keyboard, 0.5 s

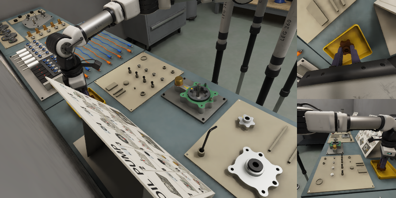R -302 491 527, 0 100 1, 36 1 -93, 24. Base. Camera 527, -9 71 70, 99 13 0

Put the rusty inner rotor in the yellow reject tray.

> f6 s1 x7
